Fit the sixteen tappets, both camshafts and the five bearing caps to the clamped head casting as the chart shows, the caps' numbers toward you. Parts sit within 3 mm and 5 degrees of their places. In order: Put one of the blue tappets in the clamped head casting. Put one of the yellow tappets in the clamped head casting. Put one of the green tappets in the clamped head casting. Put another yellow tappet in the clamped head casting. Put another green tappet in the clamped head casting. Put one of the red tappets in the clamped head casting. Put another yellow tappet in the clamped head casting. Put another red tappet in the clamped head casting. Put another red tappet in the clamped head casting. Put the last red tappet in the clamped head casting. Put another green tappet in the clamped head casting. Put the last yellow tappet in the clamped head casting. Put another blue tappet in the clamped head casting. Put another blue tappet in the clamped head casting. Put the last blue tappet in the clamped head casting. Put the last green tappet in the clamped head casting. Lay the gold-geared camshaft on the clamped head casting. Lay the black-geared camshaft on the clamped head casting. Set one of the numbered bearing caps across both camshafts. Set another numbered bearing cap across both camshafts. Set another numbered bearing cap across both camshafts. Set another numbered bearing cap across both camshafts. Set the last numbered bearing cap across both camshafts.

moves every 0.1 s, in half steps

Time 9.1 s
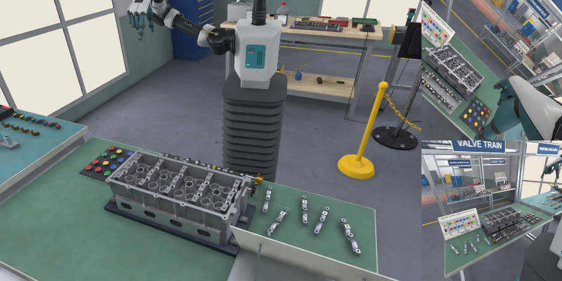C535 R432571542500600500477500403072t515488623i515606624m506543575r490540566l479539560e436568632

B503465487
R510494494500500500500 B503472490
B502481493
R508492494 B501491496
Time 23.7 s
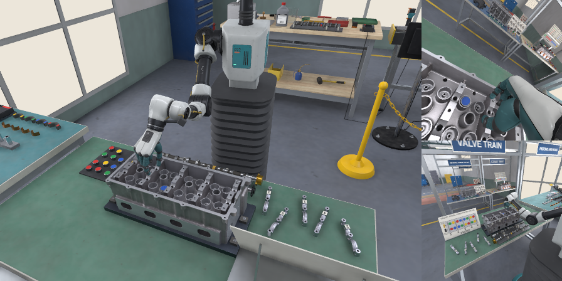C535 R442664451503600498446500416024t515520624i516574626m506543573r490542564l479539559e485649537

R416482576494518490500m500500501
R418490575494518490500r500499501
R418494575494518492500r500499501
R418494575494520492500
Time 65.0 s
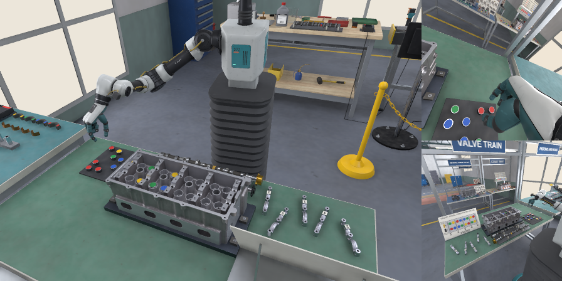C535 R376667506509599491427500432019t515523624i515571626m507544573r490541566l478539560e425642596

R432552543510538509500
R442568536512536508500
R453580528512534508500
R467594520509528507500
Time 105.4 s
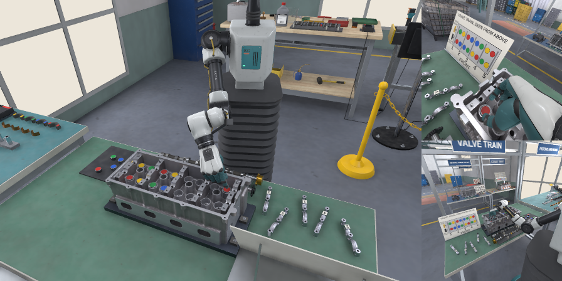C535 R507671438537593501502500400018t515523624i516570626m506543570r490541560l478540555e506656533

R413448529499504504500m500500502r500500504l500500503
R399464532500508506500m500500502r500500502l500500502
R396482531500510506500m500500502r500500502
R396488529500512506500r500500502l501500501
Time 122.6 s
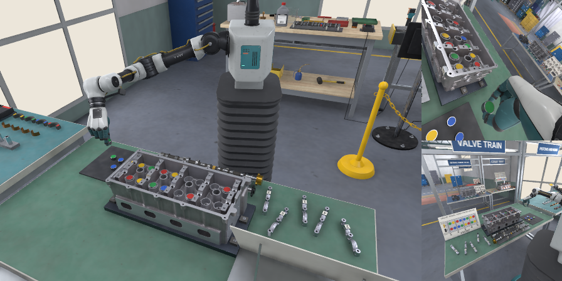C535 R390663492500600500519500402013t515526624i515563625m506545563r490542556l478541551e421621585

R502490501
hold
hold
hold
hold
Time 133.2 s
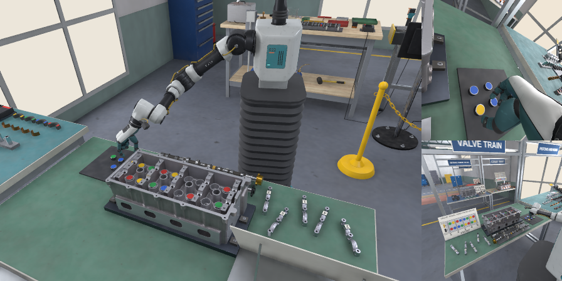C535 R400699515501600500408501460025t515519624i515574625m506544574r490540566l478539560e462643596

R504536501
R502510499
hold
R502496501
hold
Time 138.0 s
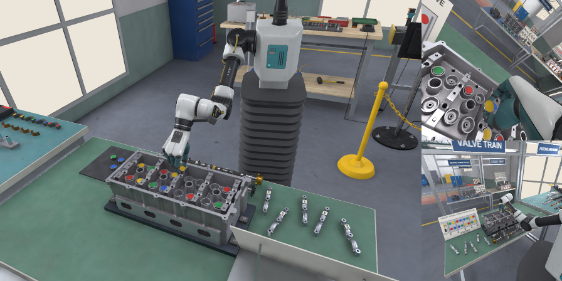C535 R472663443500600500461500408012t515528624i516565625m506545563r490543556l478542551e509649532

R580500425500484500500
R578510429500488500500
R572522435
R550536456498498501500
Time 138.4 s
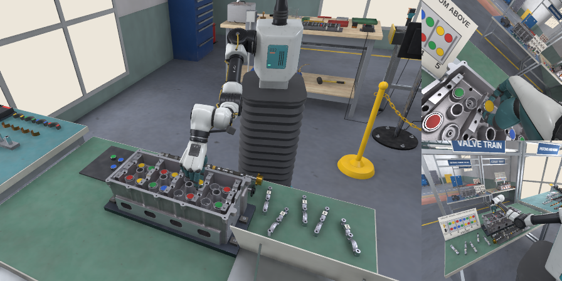C535 R488666428500600501469501405012t515528624i516565625m506545563r490543556l478542551e519640522

R525544478
R507532496
hold
hold
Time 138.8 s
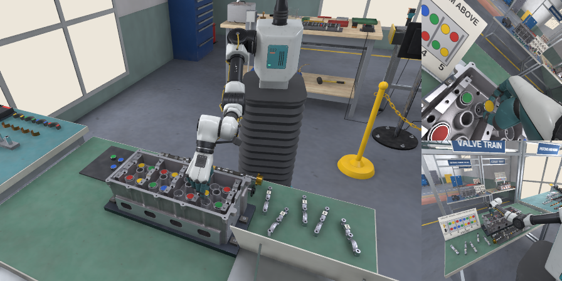C535 R491673424500600500470500405012t515528624i516565625m506545563r490543556l478542551e522640522

hold
hold
R502508501
R502518501
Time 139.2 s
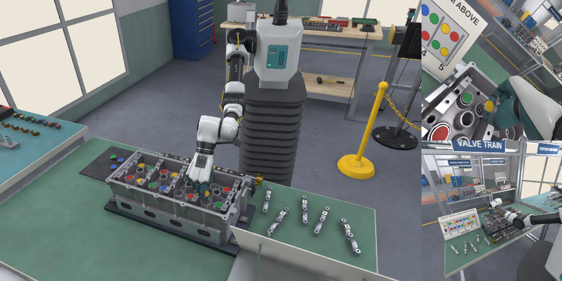C535 R491674424500600500470500405012t515528624i516565625m506545563r490543556l478542551e522640522

R501522502
R501518502
R501516502
R501512502
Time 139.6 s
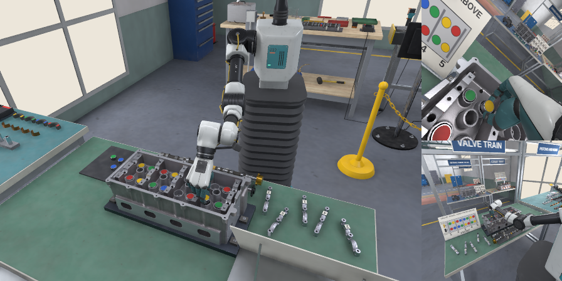C535 R491679424500600500469500405012t515528624i516565625m506545563r490543556l478542551e522641523

R501510502
R503506503
R503502503
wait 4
R504498501
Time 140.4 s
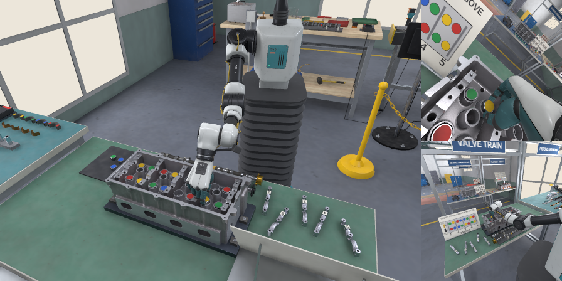C535 R491680424499600500469500405012t515528624i516565625m506545563r490543556l478542551e522642523

Rt504520494
hold
hold
Rt501510497i501490497
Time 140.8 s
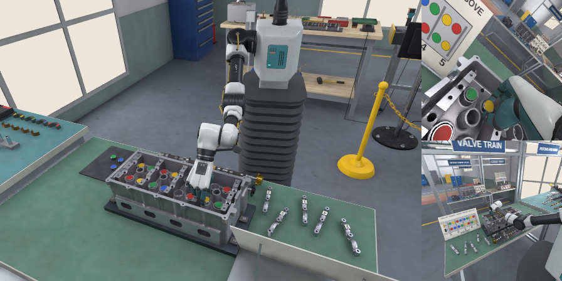C535 R491680424499600500469500405012t516528624i515565625m506545563r490543556l478542551e522641523

Rt499500500i500499500
Rt499498500i500502500
Rt500497500i501505500
Rt500494500i500508500m500500502r500499502l500499501
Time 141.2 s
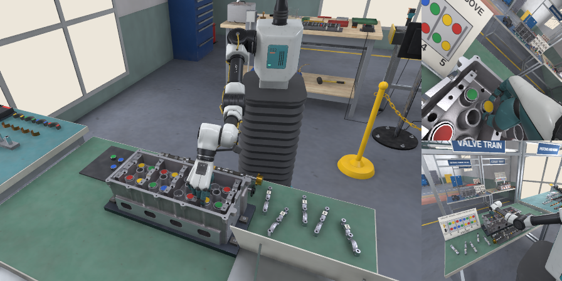C535 R491681424500600500469500405017t515524624i516568625m506545563r490543556l478542551e522641523

R503492503t500493500i500508500m500499506r500497503l500498505
R503466503t500496500r500498506l500499504
R498436506i500501500m500500506r500499504l501498504
R477416521m500500506l501499504
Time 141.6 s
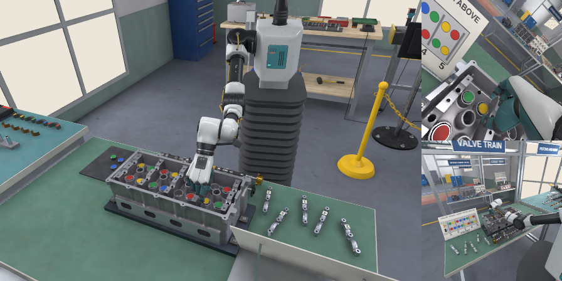C535 R491673425500600500469500405025t515519624i515575625m506544570r490541561l478539556e522641523

R456420539501502502500r500500502l501500504
R434444558503504503500r500500502
R418472568503504505500m500500501r500500502l500500502
R413490573502506507500r500500502
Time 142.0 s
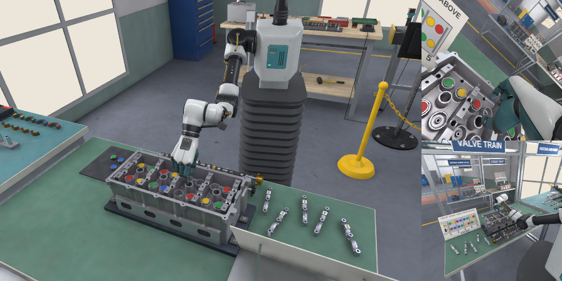C535 R476663437497600501467500406025t515519624i515574625m506544574r490541564l479539559e514644527

R413494573502506507500r500500502
R413496573504506507500r500500502
R413496573504506507500
R415496573504508507500
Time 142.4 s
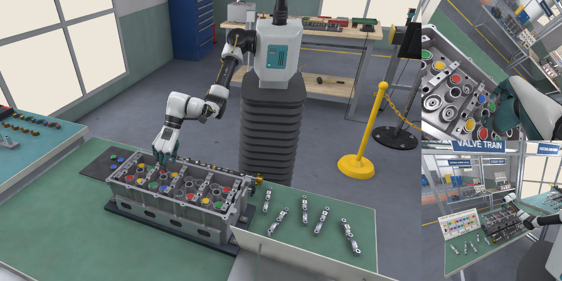C535 R457663452491600503462500407025t515519624i515574625m506544574r490540566l479539560e501650536

R415496573504508507500
R413496573504506507500
R413496573504506507500
R413496573504508509500
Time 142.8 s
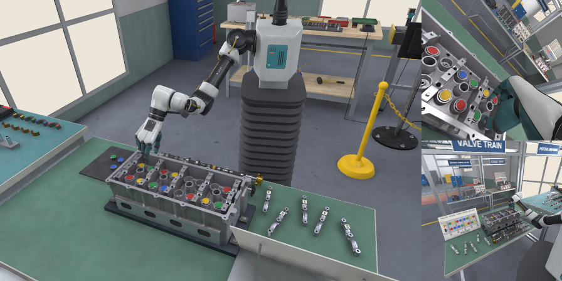C535 R438663468486599507458500409025t515519624i515574625m506544574r490540566l479539560e486651549

R413496573502508509500
R415496572502506507500
R413498573504506507500
R413504571504506507500
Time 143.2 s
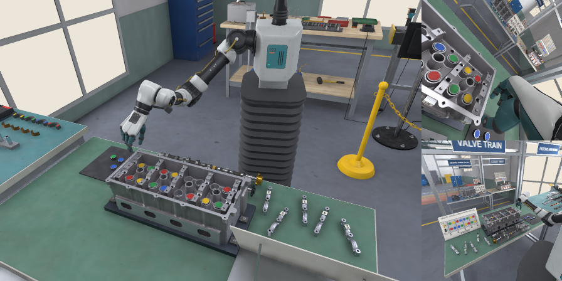C535 R419663483481598510453500411025t515519624i515574625m506544574r490540566l479539560e471648565

R416516570504506507500
R423536565504508507500
R431558559504508507500
R445578547502506507500
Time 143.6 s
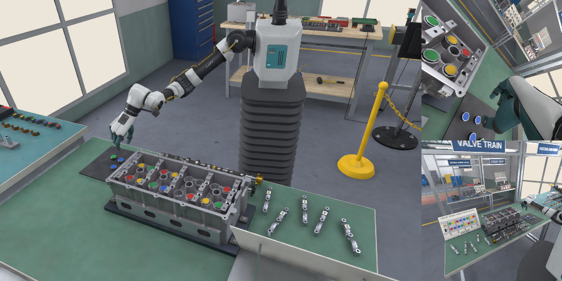C535 R403673496477596514449500414025t515519624i515574625m506544574r490540566l479539560e463643578

R457592535502506507500
R474602524
R485606515501502502500
R494592507
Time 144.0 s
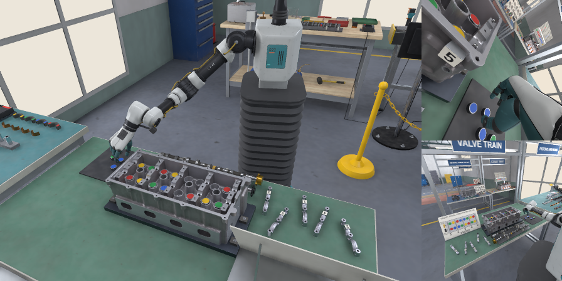C535 R397695501476596516447500415025t515519624i515574625m506544574r490540566l479539560e467648580

R501568502
R504536501
R504510501
hold
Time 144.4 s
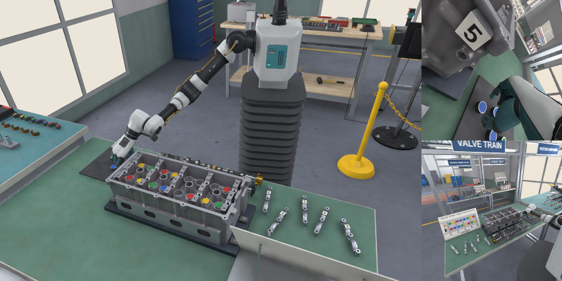C535 R397702501475596516447500415025t515519624i515574625m506544574r490540566l479539560e470652578

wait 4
R502494501
hold
R500494500
hold
hold
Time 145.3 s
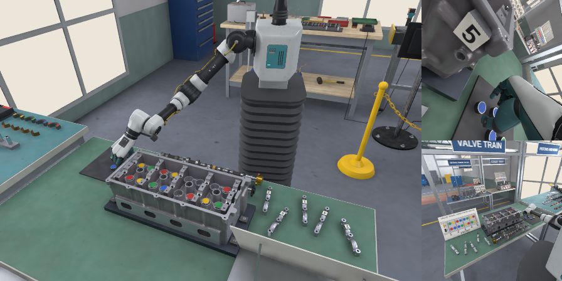C535 R397702501475596516447500415025t515519624i515574625m506544574r490540566l479539560e470651577

hold
R504510501
R502524501
R502530501
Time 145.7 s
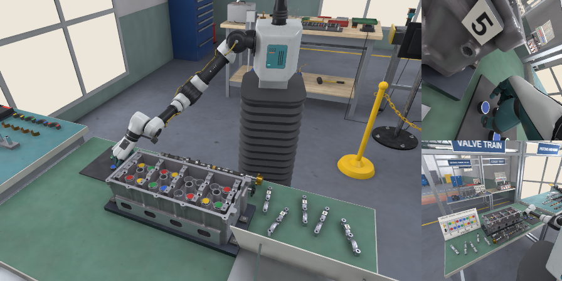C535 R397706501475596516447500415025t515519624i515574625m506544574r490540566l479539560e471652576

R502522501
R504512501
hold
hold
hold
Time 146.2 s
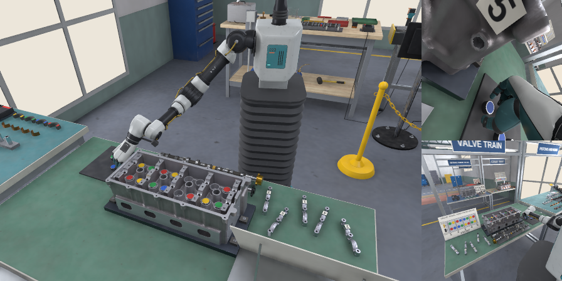C535 R397708501475596516447500415025t515519624i515574625m506544574r490540566l479539560e473653575

hold
Rt500505500i500496500
hold
R501496502t500505500i500496500
Rt500504500i500496500
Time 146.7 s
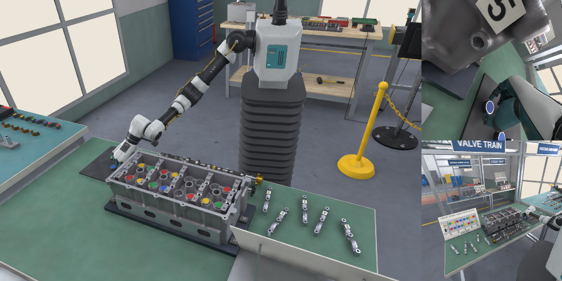C535 R397709501475596516447500415017t515524624i516570625m506544574r490540566l479539560e473653575

Rt500504500i500496500
Rt499504500i499495500
Rt500504500i500495500
Rt500503499i500497499
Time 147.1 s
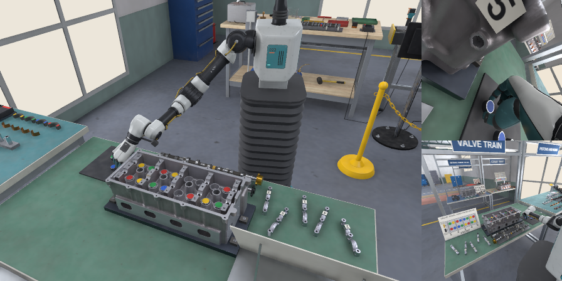C535 R397708501475596516447500415013t515527625i515567626m506544574r490540566l479539560e473653575

Rt501510497i502490497m500500498r500500498l500501498
R502490501t502518494i503483494m500500497r500500497l501500497
R504466501t502520494i503481494m500500497l501500497
R504436499m500500497r500500497l501501497
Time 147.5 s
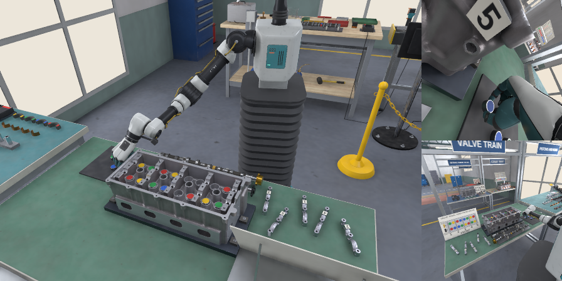C535 R397704501475596516447500415011t515529624i516566625m506544571r490540563l479539557e472653576

R506408500m500500497r500500497l501500497
R511392497500502500500m500500497r500500497l500500498
R521384493500504500500m500500497r500500497l500500498
R529386487500506500500
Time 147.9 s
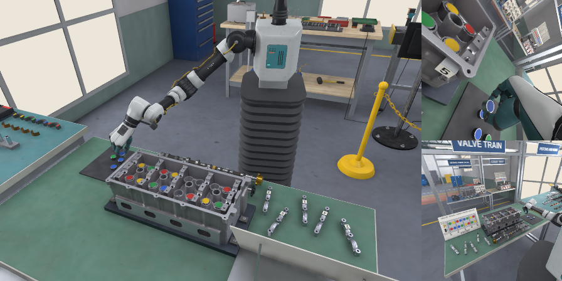C535 R399683499475595516445499416011t515529624i516565625m507544567r491540559l479540554e466647580

R543394479500508500500m500500497r499501497l500501498
R559406469501508498500
R574424459502508499500m500500497l500501498
R586444452502508501500
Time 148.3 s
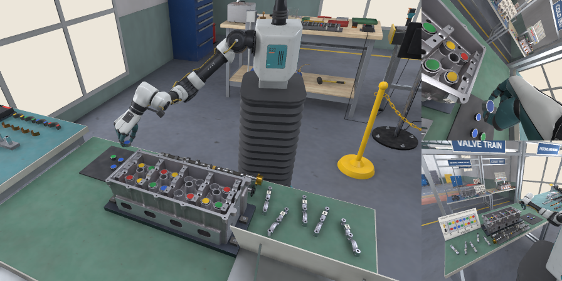C535 R412666492476595517441500419011t515529624i516565625m507544564r490541557l478541552e467646574

R596466446500508500500m500501498r500501499l500501499
R599482445500508500500
R601492445500508500500
R601496445500508500500
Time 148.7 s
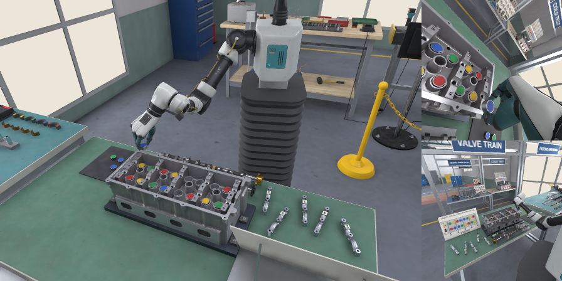C535 R432663480477596518436499423012t515529624i516565625m507545562r490542556l478542551e483654557

R600496447502508501500
R603496446502508501500
R601496445500508500500
R601498445500508500500
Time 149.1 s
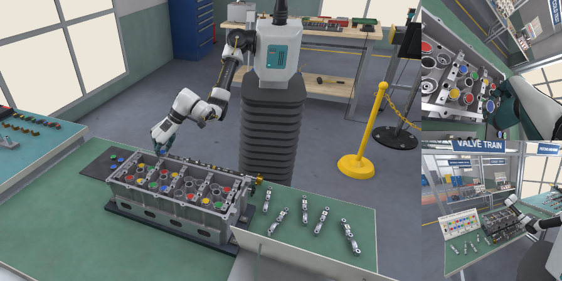C535 R453663468478595520432500427012t515529624i516565625m507545562r490542556l478542551e503656542

R600496447500510500500
R600496447500508500500
R598496447500508500500
R598498447500508500500
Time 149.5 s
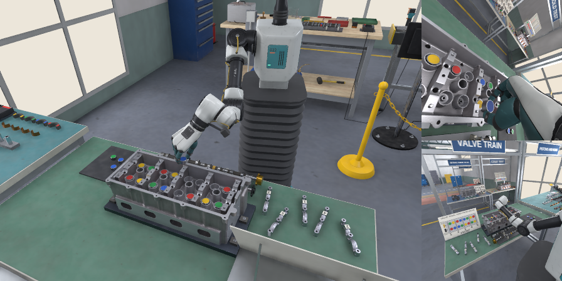C535 R473663457479595522427500432012t515529624i516565625m507545562r490542556l478542551e521652532

R601498445500508500500
R600502447498506499500t503519494r500501500
R598512449
R590522453500502500500
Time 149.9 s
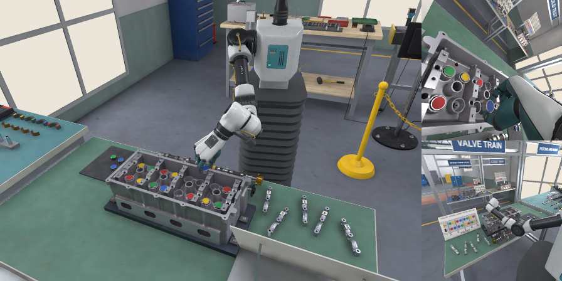C535 R493665445480595522425500434011t516529624i516566625m507545562r490543556l478542551e535645525

R561536468
R532544484
R509534498
hold
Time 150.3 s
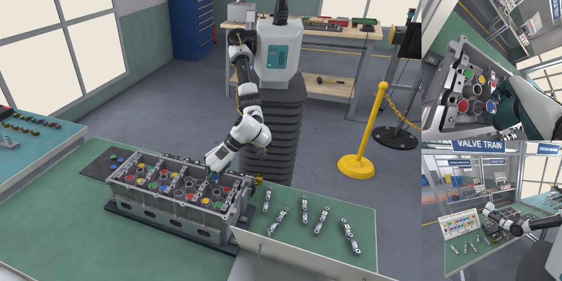C535 R499673442480595523424500435011t516529624i516566625m507545562r490543556l478542551e539643524

hold
hold
hold
R503506505
R500516506
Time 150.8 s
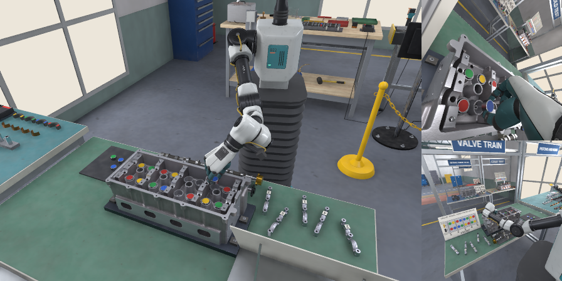C535 R499674442480595523424500434011t516529624i516566625m507545562r490543556l478542551e539643525

R500522506
R501520502
R501518502
R501512502
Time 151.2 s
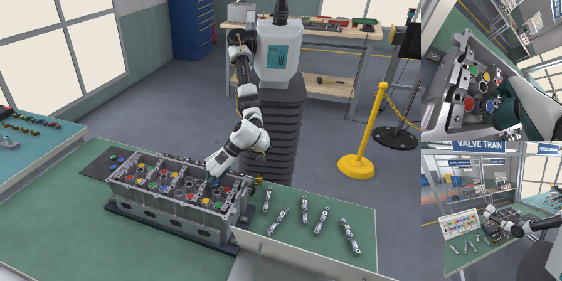C535 R499679443480595523424500434011t516529624i516566625m507545562r490543556l478542551e539645526

R501508502
R502506501
R501504502
hold
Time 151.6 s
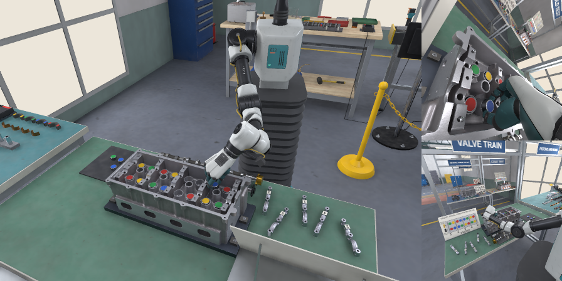C535 R499680442480595522424500435011t516529624i516566625m507545562r490543556l478542551e539645526

hold
Rt501514496i501486496
Rt500505499i500495499
Rt500499500i500501500
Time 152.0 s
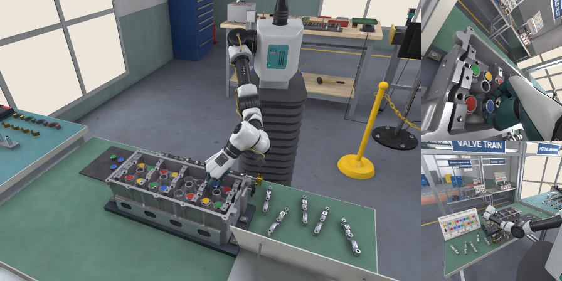C535 R499680442480595523424500434013t516528624i516566625m507545562r490543556l478542551e539646526

R501498502t500497500i501503500
hold
R502492501
R504468501t500499500i500502500
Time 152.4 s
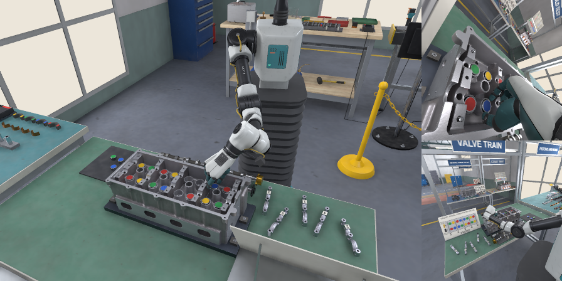C535 R499680443480595523424500435016t516525624i517569625m507545562r490543556l478542551e539646526

R501438502t500499500i500501500m500500501
R487416511498502499500t499498500i499501500m500499505r500499504l500499501
R464414523497502497500m500498507l501498505
R435440538495502495500m500498507r500497504l500499504
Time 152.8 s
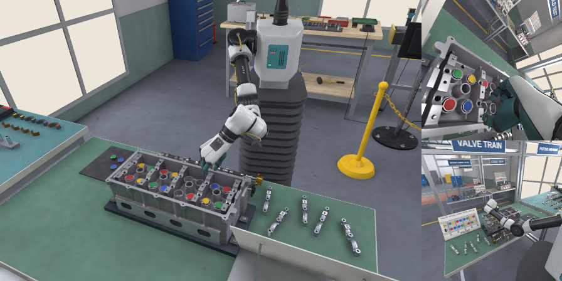C535 R494664445482596521424500435018t515524624i516570625m507543568r490541560l478540554e537644525

R414472548493504494500m500500506r500499505l501498504
R401492555491506493500m500501504r500499505l501498503
R401496555488508490500m500500502r500501503l501499503
R401496555488508490500m500500502r500500502
